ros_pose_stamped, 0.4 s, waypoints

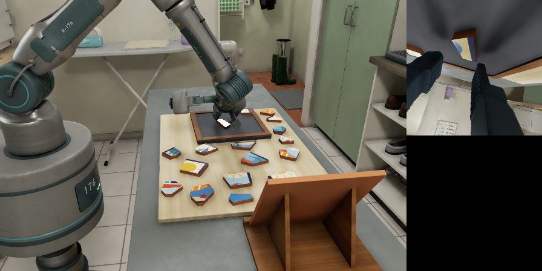R 515 265 922, -23 75 -62, -95 -30 0, 43. Base. Camera 599 -777 1355, -11 89 -44, 99 12 -2
pose: {position: {x: 0.5153, y: 0.2649, z: 0.9220}, orientation: {x: -0.726, y: 0.532, z: 0.350, w: 0.260}}
gripper: {position: 0.0431}
base: {forward: 0.0000, left: 0.0000, turn_left: 0.000}

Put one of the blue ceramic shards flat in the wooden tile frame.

pose: {position: {x: 0.5245, y: 0.2538, z: 0.9295}, orientation: {x: -0.818, y: 0.513, z: 0.248, w: 0.079}}
gripper: {position: 0.0300}
